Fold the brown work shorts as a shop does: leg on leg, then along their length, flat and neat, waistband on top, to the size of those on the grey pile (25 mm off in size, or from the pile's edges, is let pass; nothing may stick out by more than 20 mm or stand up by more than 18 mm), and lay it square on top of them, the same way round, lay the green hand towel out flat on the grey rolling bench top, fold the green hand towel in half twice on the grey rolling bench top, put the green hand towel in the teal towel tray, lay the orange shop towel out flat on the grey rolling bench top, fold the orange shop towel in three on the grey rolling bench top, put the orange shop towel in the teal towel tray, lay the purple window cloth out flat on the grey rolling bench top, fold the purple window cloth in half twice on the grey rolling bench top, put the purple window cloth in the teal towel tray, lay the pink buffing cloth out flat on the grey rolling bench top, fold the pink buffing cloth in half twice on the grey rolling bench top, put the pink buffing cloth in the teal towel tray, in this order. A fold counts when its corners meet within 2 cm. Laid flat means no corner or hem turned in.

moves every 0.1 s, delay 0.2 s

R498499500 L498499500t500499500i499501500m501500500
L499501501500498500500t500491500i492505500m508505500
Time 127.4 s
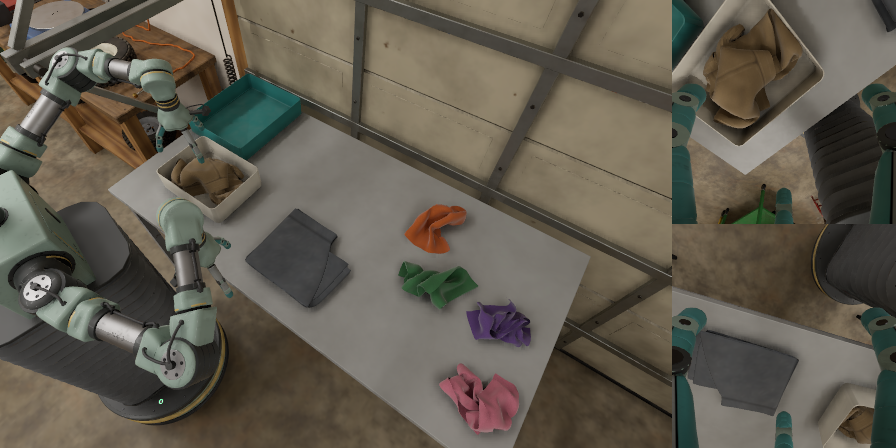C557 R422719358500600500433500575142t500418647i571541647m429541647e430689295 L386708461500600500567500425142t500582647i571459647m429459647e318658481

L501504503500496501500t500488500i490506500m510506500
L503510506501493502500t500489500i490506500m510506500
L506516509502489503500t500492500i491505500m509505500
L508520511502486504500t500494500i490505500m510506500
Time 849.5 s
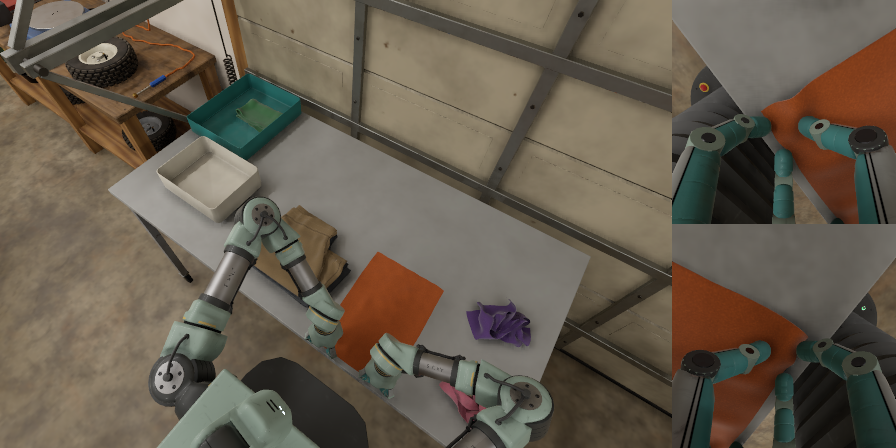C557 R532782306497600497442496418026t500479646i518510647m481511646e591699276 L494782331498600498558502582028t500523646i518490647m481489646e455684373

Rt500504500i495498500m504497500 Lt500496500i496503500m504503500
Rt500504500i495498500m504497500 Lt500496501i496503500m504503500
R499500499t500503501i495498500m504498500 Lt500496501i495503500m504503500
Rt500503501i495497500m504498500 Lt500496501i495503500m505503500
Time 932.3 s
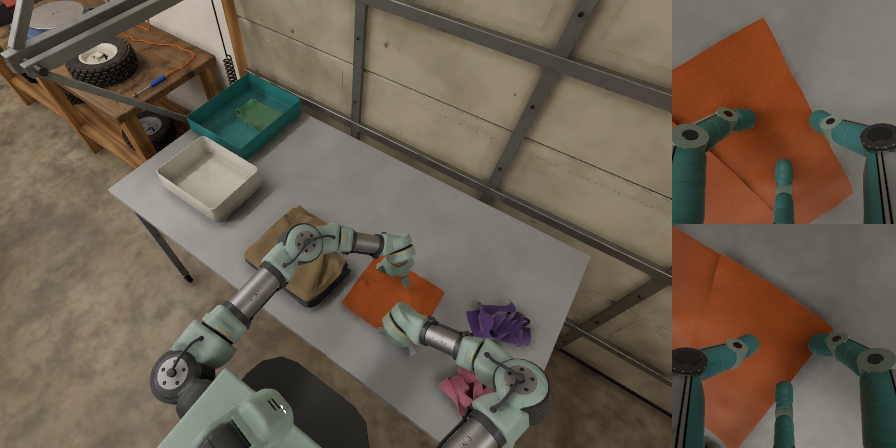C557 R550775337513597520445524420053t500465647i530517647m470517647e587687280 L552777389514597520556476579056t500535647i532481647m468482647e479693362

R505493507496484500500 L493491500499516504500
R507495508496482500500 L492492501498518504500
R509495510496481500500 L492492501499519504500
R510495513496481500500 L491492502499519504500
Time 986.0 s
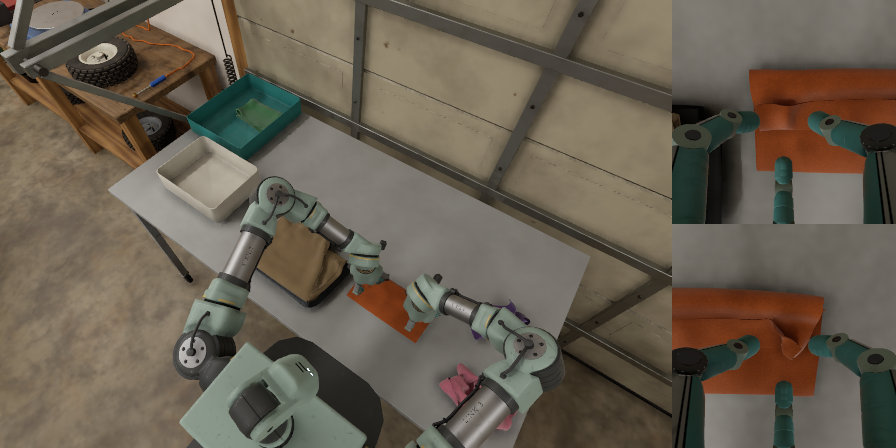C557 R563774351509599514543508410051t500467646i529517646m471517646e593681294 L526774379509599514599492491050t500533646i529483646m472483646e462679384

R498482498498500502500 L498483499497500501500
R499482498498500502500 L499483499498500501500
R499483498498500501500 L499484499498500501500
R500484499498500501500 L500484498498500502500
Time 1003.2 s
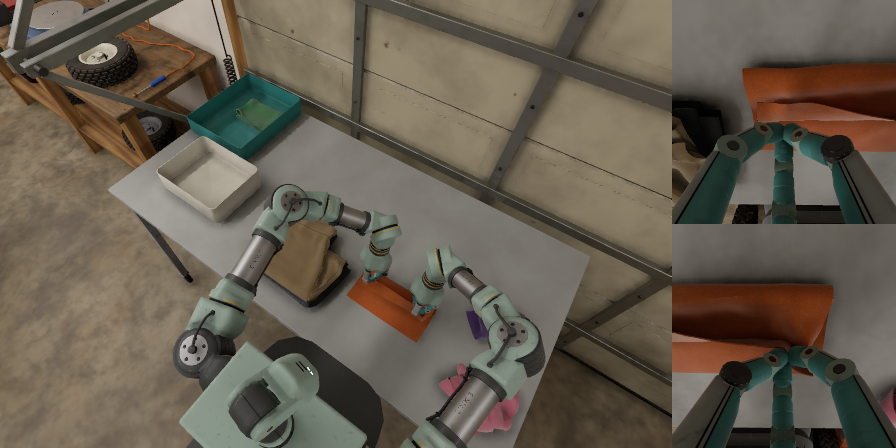C557 R563772354490599487542492410000t500495649i509507649m493502647e589685300 L528772380490599488599509490000t500507648i507497648m493496649e470683383

R500495497 L498494497i492504496m509505495
hold
Lt500494497i493503496m507504495
Lt500495497m507504496
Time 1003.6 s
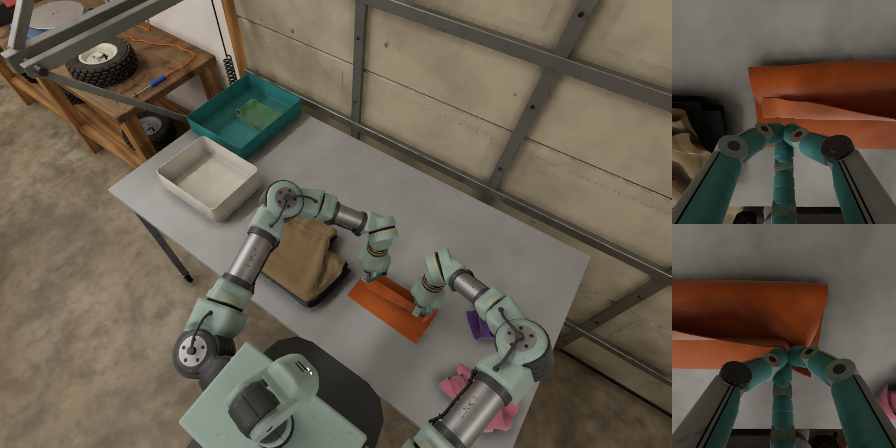C557 R564769353494599491542494409000t500495649i509507649m493502647e590681298 L528770379494599492599506491000t500506648i506497648m493496648e468680383

Lt500494497
Lt500493496i492505495m510506494
R499498498 Lt500492496i491505495m511506494
hold
Li490505495
hold
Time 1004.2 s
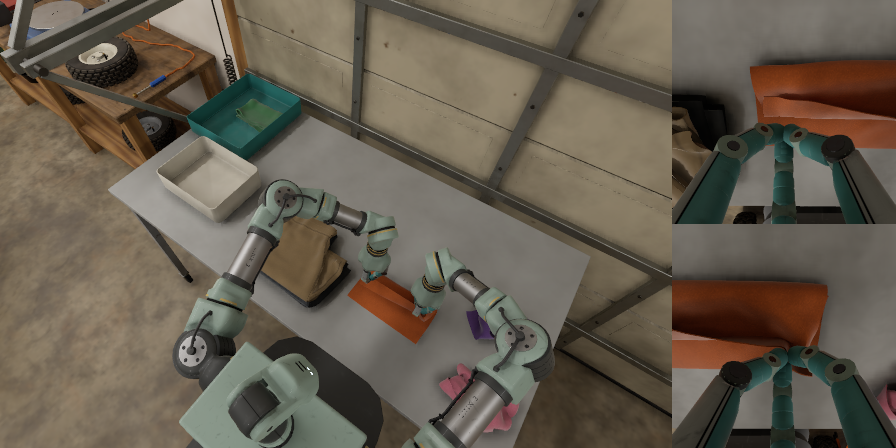C557 R564769353494599491542494409000t500495649i509507649m493502647e590681297 L528770379493599492599506491000t500506647i506497647m493496648e468680383

Li491505495m510506494
Lt500493497
hold
L499498499i492505495m509506495
Lt500494497i493504496m508505495
hold
hold
hold
hold
R499499499 Lm509505495
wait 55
R499499498501500499500 L500498499
R498499496502500499500 L501496499t500500498i498501497m503502497
R497499494503500498500 L503494499t500510499i508495499m493496498
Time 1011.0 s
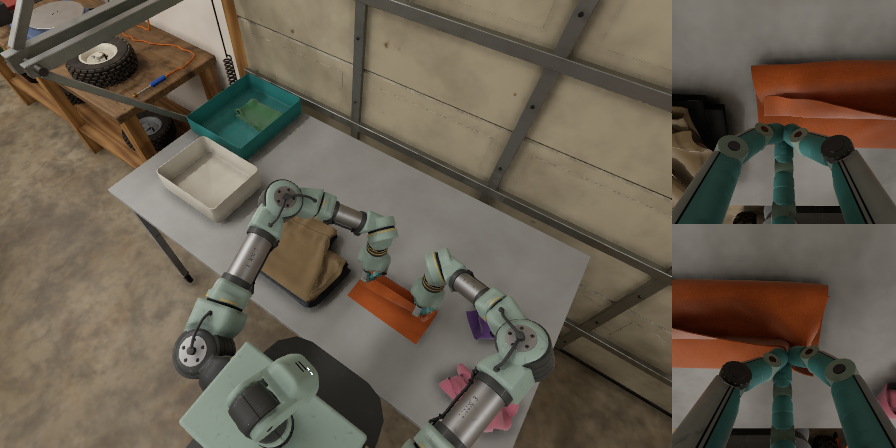C557 R564769353494599491542495409000t500496649i509507649m493502647e590681297 L528769379493599492599506491000t500506648i506497648m493496648e468680383

R496499492504500497500 L504492500t500517499i514491499m487492499
R495500491505500496500 L504492499t500516500i514491500m487492500
R494501490506500496500 L505493499
R493501489506500496500 L505495499
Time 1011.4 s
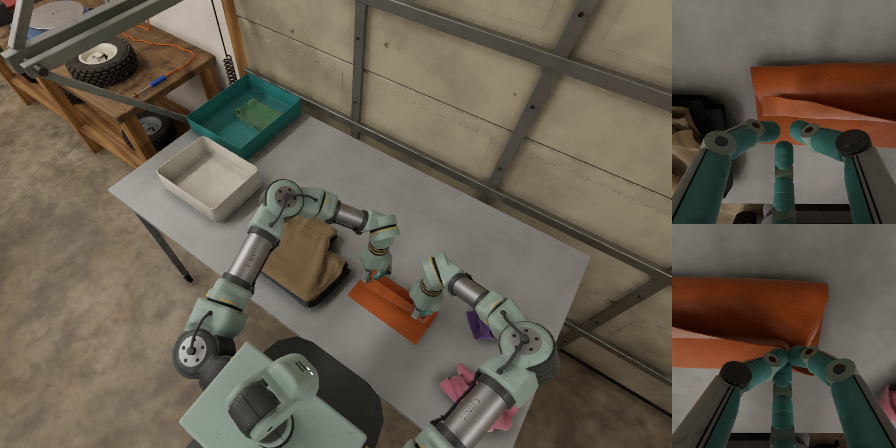C557 R563769351497600496542497409000t500496649i509507649m493502647e592680295 L529767380494599492599506491023t500521647i516490646m484490647e468679382

R492501490506500496500 L506498500i502499500
R493502491505500496500e500496498 L506499500
R494504492504500497500 L506499500
R495504492504500497500 L506498500
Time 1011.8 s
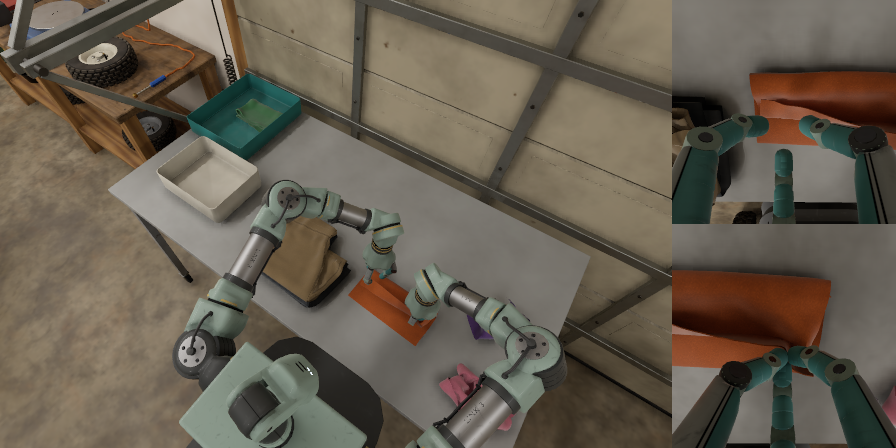C557 R561770347502600503542502409000t500496649i509507649m493502647e593678293 L532767380493599492599506491033t500524647i521488647m479488647e470679382

R494503493504500498500 L505498500
R495502494503500498500 L503499500
R496502495502500498500 L501499500
R498502497 L500499500
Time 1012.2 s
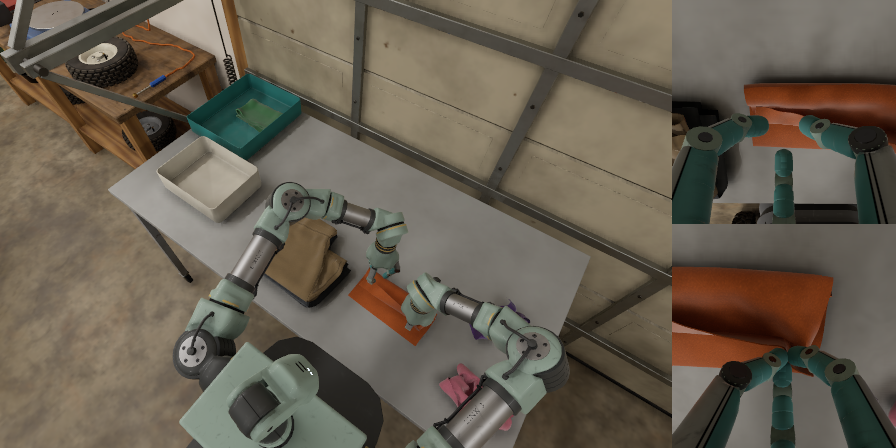C557 R559772345505600508542505409000t500496649i509507649m493502647e593677293 L534766380493599491599506490033t500524647i521488646m479488647e472680381

hold
hold
hold
hold
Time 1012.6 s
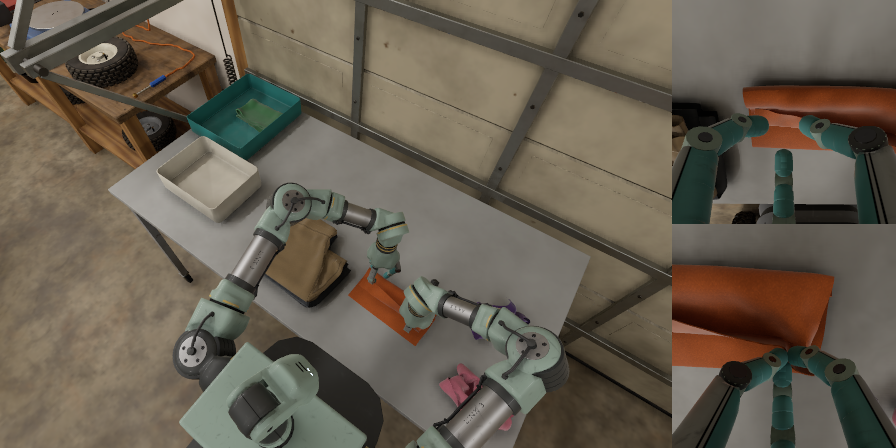C557 R559773345507599509542505409000t500496649i509507649m493502647e593678293 L534767380493599491599506491033t500524647i521488646m479488647e473680381

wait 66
L500499498501497501500t500505500i505498500m495497500
L501499497500494502500t500514500i512493500m488493500
L501499495500490503500t500515500i513492500m486492500
L501500494499487504500i510494500
L502500493500484505500
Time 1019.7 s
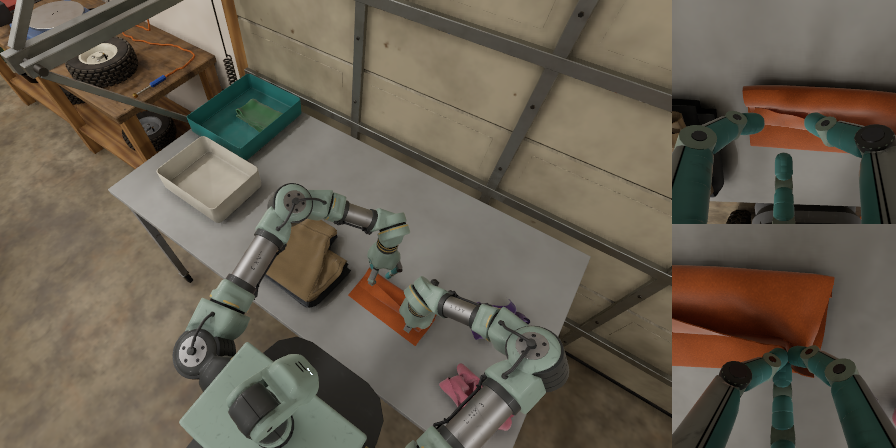C557 R559773345507599509542505409000t500496649i509507649m493502647e593678293 L534767380492599491600507495049t500533647i528484647m473484647e473680380

L502500493500482506500
L502499493500481506500
L502499493499481506500
L502500493499481505500
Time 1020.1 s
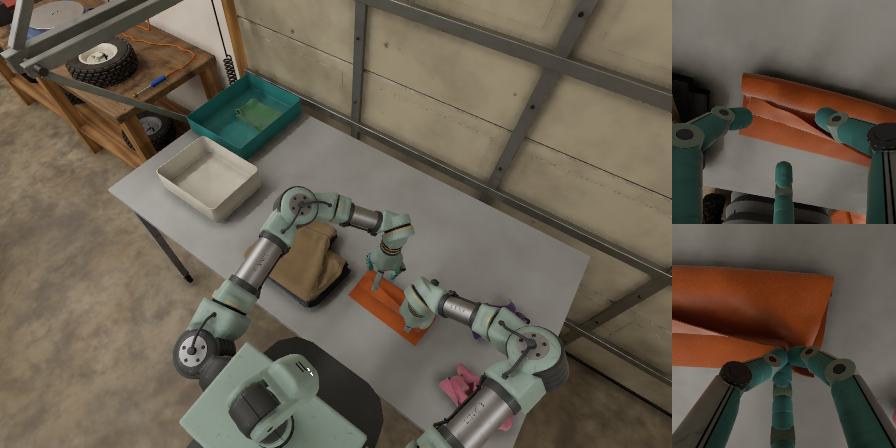C557 R559773345506599509542505409000t500496649i509507649m493502647e593678293 L535767377487598488597515518065t500540647i535480647m465479647e478681378

L502500492499481506500
L501501492499481506500
L502500492499481506500
L501500492499481506500
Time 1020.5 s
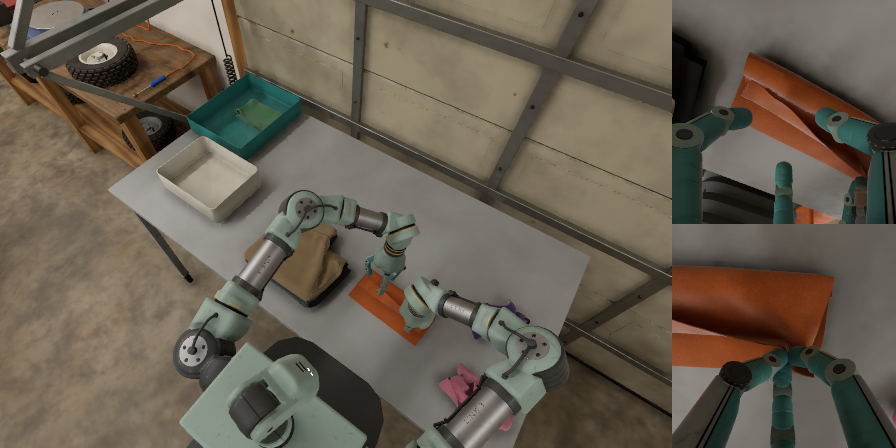C557 R559773345507599509542505409000t500496649i509507649m493502647e593678293 L536767375483597483589522541065t500540647i535480647m465479647e481683377

L501500492500481506500
L501500492500481506500
L501500492500481506500
L501500493499482505500
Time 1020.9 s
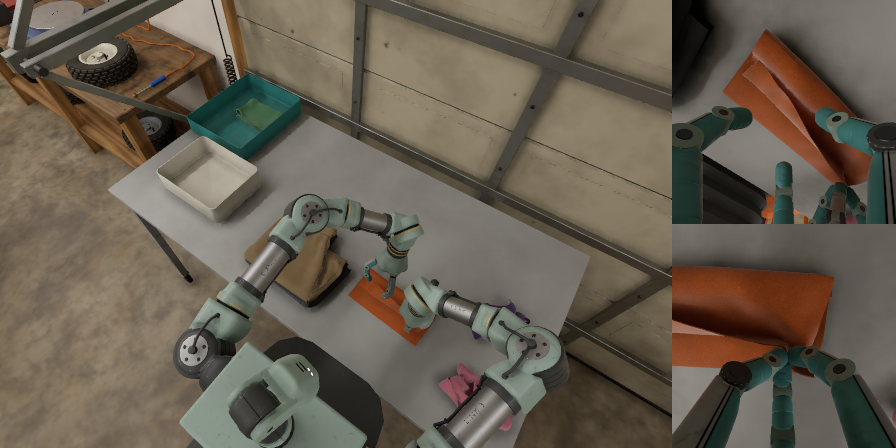C557 R559773345506599509542505409000t500496649i509507649m493502647e593678293 L537768372481596478574529561065t500540647i535480647m465479647e483684376

L501501493499484505500
L501500494499487504500
L501499494500491503500
L500499497500495501500
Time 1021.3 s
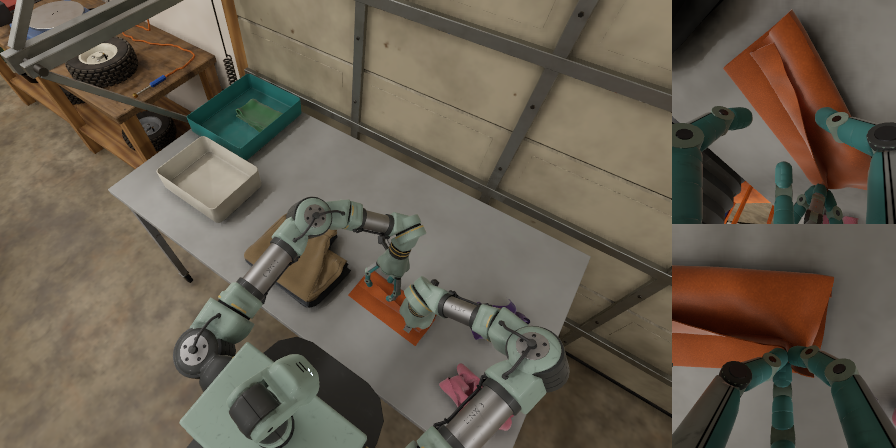C557 R559773345506599509542505409000t500496649i509507649m493502647e593678293 L538768370479594473558534574065t500540647i535480647m465479647e485686375

hold
L499499499500499500500
hold
hold
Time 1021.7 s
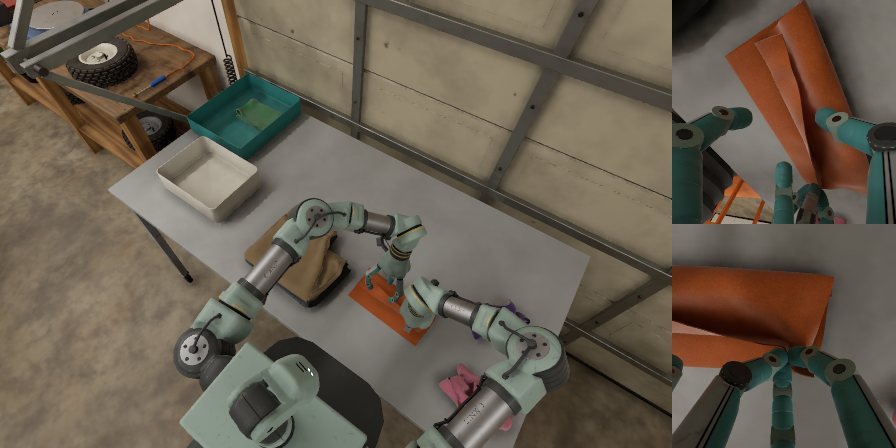C557 R559773345506599509542505409000t500496649i509507649m493502647e593678293 L538768369480594472554535577065t500540647i535480647m465479647e485686375

L498499499
L498501498
L498503497
L499505497
L499506496
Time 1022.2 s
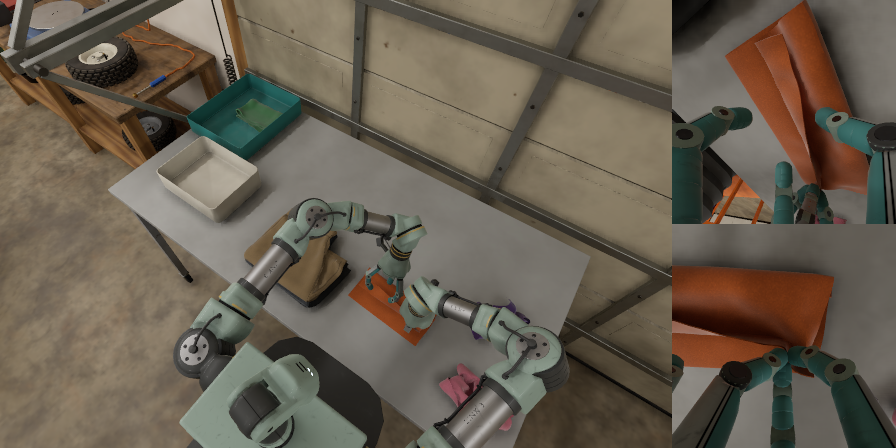C557 R559773345506599509542505409000t500496649i509507649m493502647e593678293 L538769369479594472554535577065t500540647i535480647m465479647e485686375

L499507496
L499507496
L499507496500501499500
L499507495
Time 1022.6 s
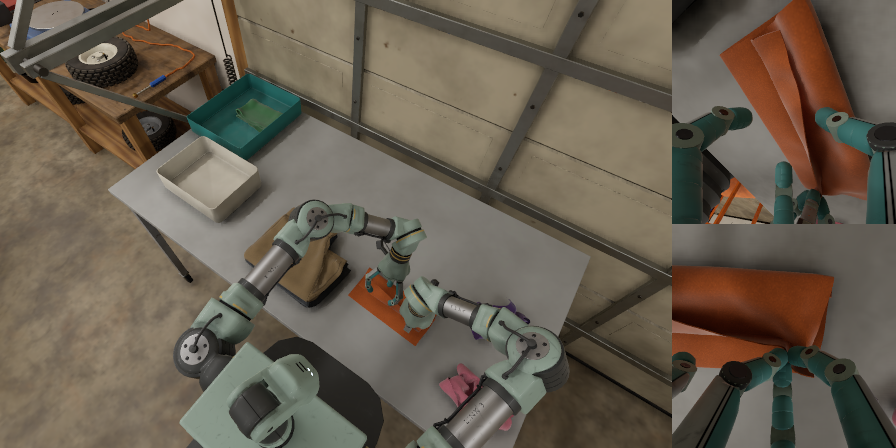C557 R559773345506599509542505409000t500496649i509507649m493502647e593678293 L539772368479594472554535577065t500540647i535480647m465479647e486689375

L499506495
L499505497
L499503498
hold
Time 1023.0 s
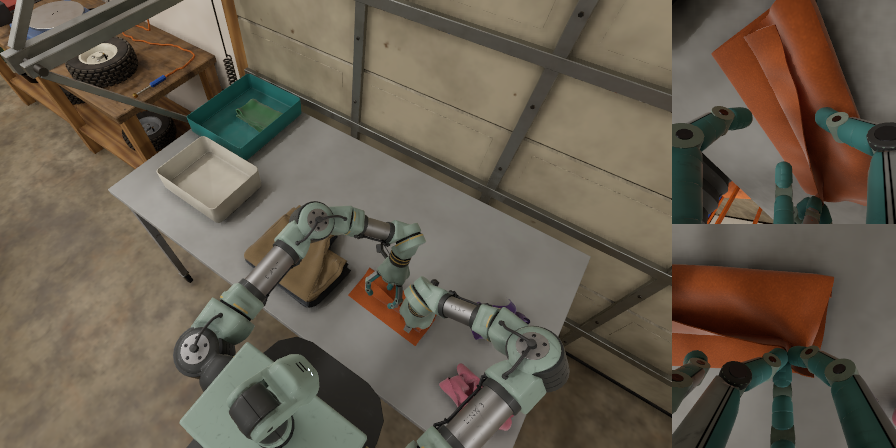C557 R559773345506599509542505409000t500496649i509507649m493502647e593678293 L539775367480594472554534576065t500540647i535480647m465479647e486690375

hold
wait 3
L498499498
L497500497
L496500495e501499499
